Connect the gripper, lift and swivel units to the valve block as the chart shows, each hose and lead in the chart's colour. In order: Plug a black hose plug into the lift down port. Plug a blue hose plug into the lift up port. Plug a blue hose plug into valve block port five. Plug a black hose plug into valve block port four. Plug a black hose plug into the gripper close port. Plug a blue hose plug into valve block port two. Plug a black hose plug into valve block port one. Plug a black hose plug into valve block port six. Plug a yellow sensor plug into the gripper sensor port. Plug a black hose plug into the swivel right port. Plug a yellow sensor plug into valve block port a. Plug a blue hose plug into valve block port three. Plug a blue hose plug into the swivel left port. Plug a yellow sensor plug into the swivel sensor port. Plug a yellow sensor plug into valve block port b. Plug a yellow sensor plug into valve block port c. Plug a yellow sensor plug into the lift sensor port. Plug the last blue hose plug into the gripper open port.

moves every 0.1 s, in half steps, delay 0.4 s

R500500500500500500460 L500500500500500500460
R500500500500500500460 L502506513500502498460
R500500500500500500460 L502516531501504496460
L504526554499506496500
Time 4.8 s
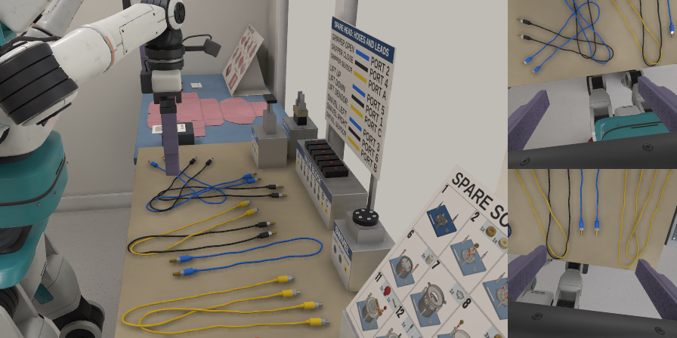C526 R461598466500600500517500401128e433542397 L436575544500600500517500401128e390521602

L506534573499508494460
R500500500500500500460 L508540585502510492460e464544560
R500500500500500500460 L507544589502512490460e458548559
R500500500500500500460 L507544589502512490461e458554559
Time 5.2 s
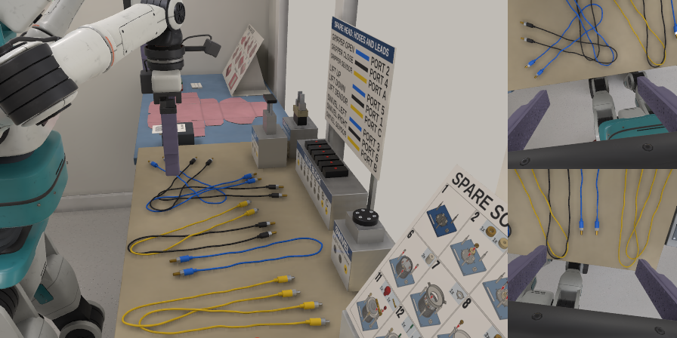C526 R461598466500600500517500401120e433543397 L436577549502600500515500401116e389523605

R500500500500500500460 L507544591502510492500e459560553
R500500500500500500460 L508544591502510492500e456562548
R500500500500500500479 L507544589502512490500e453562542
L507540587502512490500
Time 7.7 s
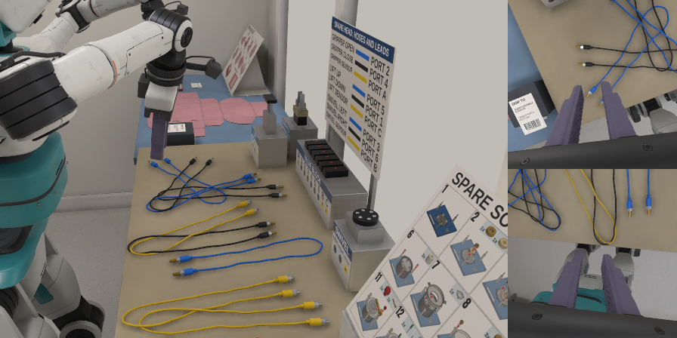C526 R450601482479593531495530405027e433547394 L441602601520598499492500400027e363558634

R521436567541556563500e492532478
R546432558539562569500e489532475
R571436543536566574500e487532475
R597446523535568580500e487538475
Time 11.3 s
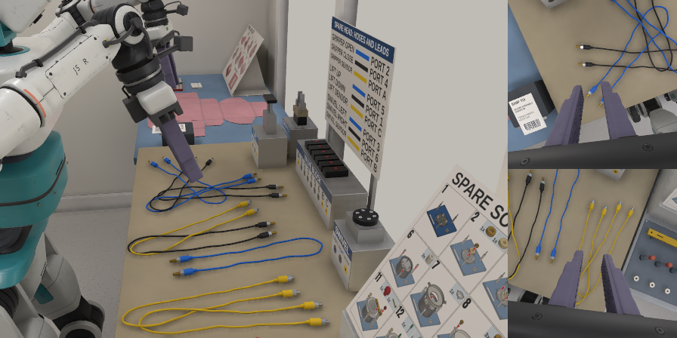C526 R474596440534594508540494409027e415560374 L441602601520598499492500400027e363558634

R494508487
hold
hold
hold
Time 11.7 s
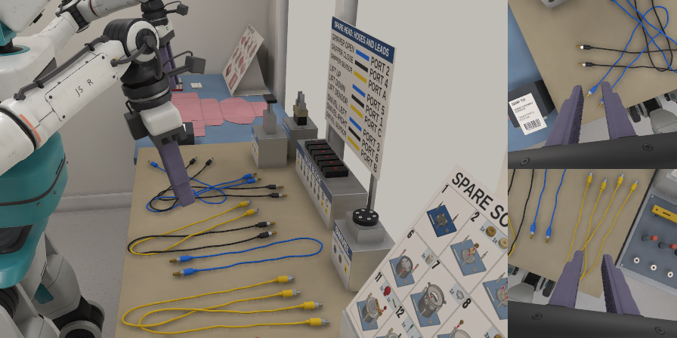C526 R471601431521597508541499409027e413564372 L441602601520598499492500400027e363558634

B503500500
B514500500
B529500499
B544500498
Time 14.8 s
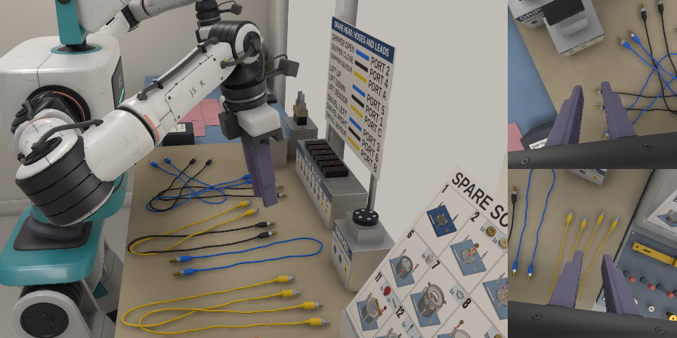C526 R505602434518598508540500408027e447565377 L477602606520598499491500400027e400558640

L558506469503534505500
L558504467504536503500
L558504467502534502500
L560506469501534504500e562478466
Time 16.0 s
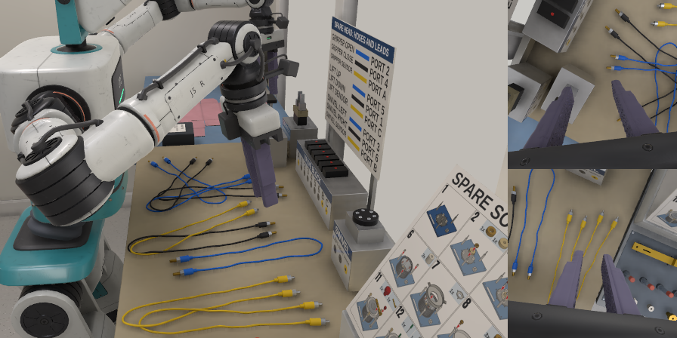C526 R505602434519598508540500408027e447565377 L510606589506600494428500430056e437547622

L498536550506534501500e490512513
L490538559504534501500
L486544562504534503500
L486546561506530501500
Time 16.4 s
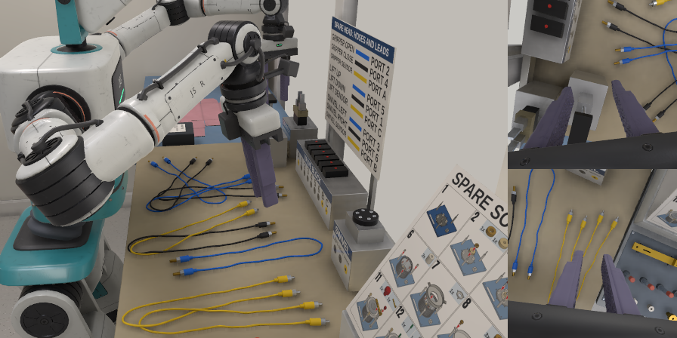C526 R505602434518598508540500408027e447565377 L514612594502600496412500452056e441550620

L491548545504522501500
L493550527502516500500
L498552514502508500500
L499554504e502514502
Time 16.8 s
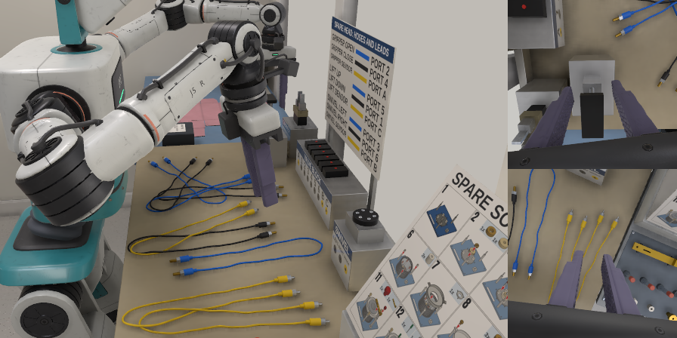C526 R505602434519598508540500408027e447565377 L512620605500600498404500473056e439554624

L500548500
L500538500
L500522500
hold
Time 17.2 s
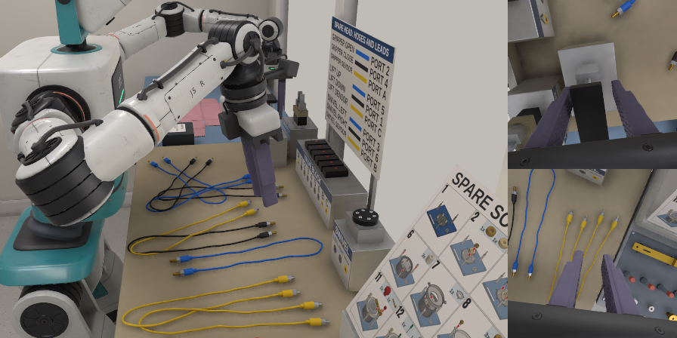C526 R505602434518598508540500408027e447565377 L511633611500600500402500482056e437560627

hold
hold
hold
L500500500500500500460
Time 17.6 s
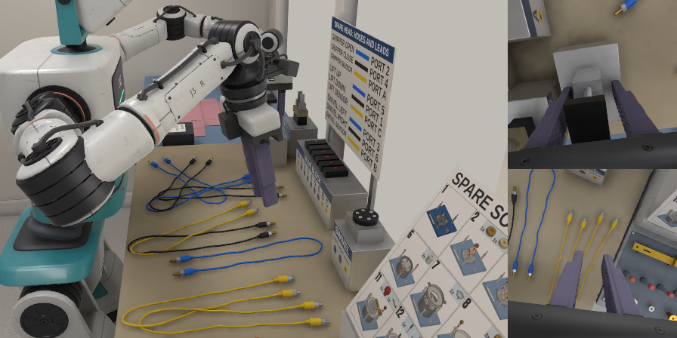C526 R505602434518598508540500408027e447565377 L511638611500600500402500482056e438562627

L500500500500500500460
L500500500500500500460
L500500500500500500460
L500500500500500500468
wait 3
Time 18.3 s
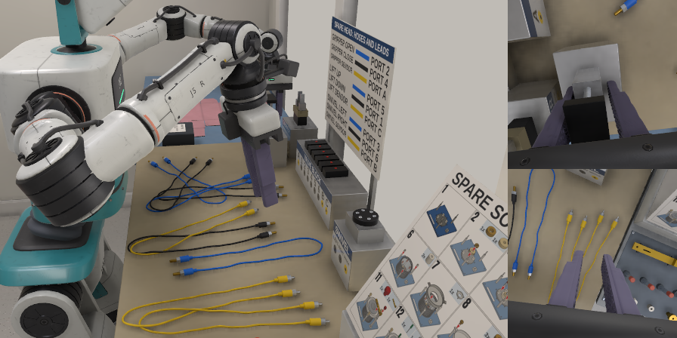C526 R505602434518598508540500408027e447565377 L511638611500600500402500482033e438562627

hold
hold
hold
hold
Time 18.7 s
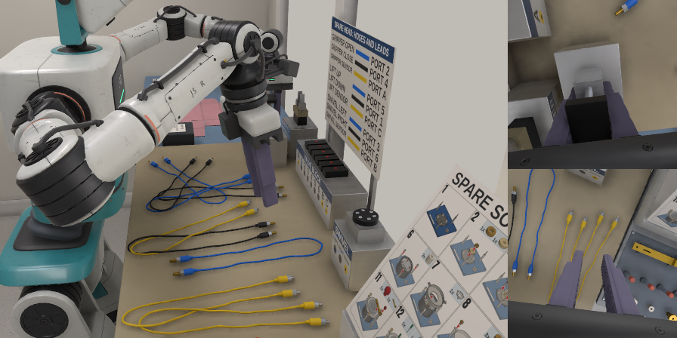C526 R505602434518598508540500408027e447565377 L511638611500600500402500482030e438562627

hold
hold
hold
L496488499
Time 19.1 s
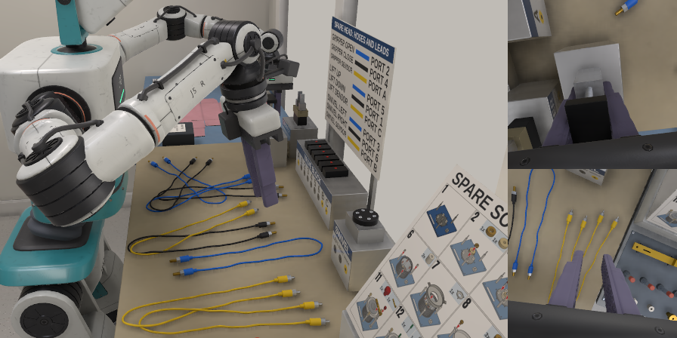C526 R505602434518598508540500408027e447565377 L511638611500600500402500482030e438562627

L496478499
L490474496500496500500
L485472491500490500500
L480472487500488502500
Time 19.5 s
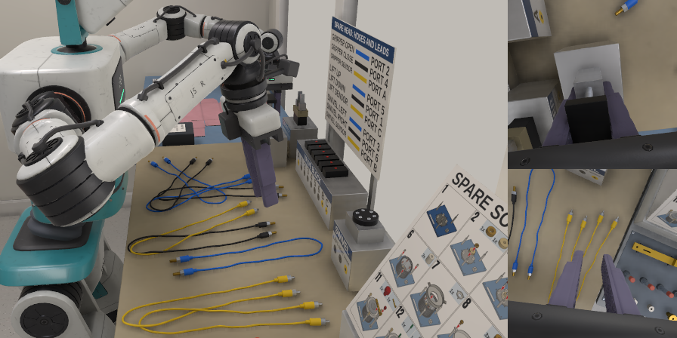C526 R505602434518598508540500408027e447565377 L511638611500600500402500482030e438561627

L481472481500488502500
L479472478500488502500
L481472479498488502500
L481474479498488502500
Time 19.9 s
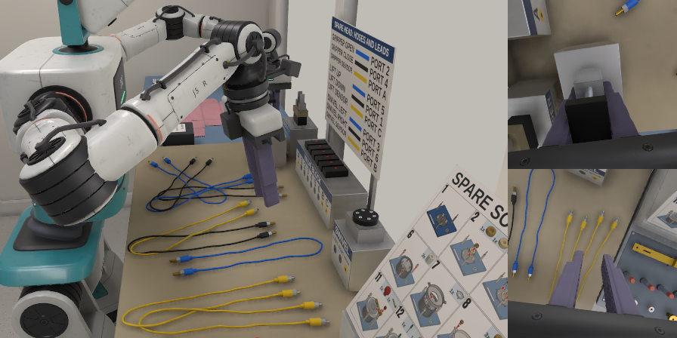C526 R506602435518598508540500408027e447565377 L509638611501600500402501478030e436561628

L481474479498488502500
L481472479498488502500e489484502
L483474479498490500500
L489478482498492500500
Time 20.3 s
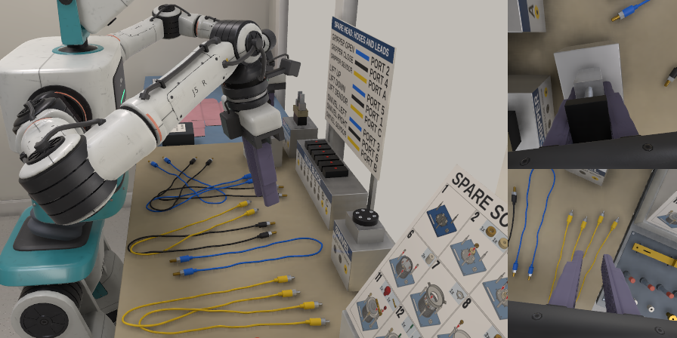C526 R506602435518598508540500408027e447565377 L505638609500600501405501468030e433561630

L496484487498494502500
L505490495
L511498498
L512500500
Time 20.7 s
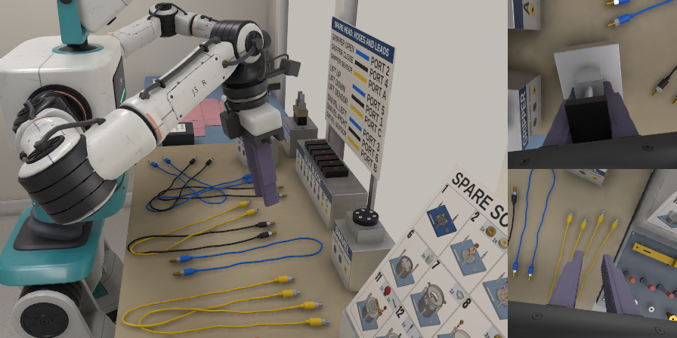C526 R506602435518598508540500408027e447565377 L501638606501600501409501458030e431560631

L512500500500500500526
hold
hold
hold
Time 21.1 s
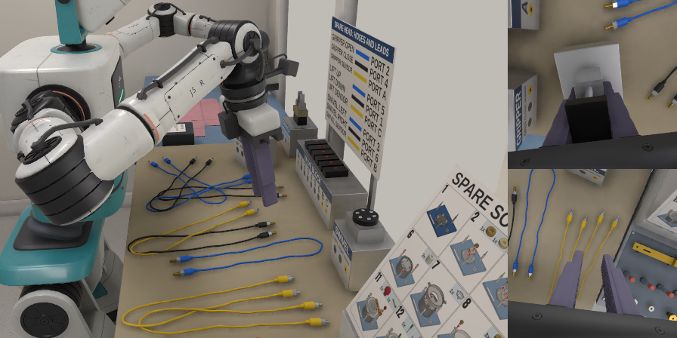C526 R505602434519598508540500408027e447565377 L500638605500600500410500456030e431560631

hold
hold
hold
hold
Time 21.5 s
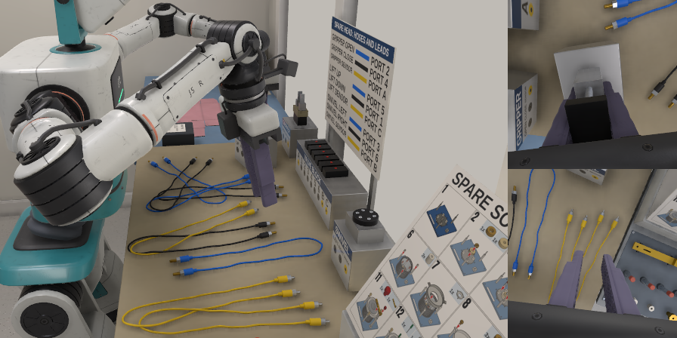C526 R505602434519598508540500408027e447565377 L501638605500600499410500456034e431560631

hold
hold
L500482500
L500462500
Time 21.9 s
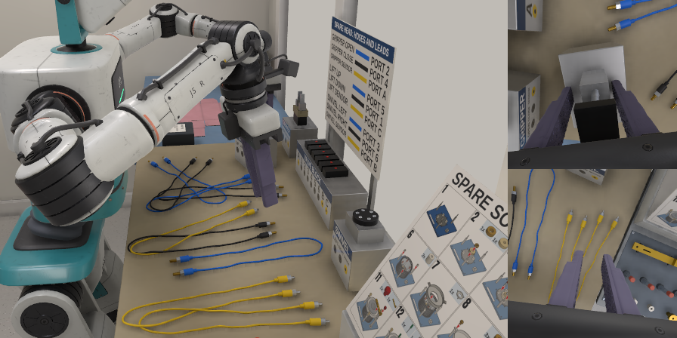C526 R505602434518598508540500408027e447565377 L502638605500600500410500456056e432560630

L500446500
L500442500
L500450500e497476493
L500466500
L500482500
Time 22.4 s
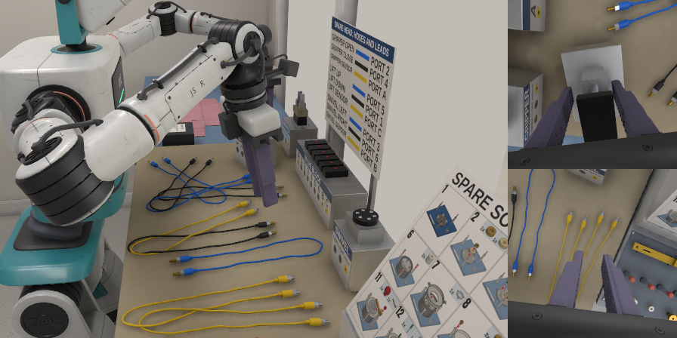C526 R505602434518598508540500408027e447565377 L502633605500600500410500456056e431559630

hold
hold
hold
L500478500500500500471
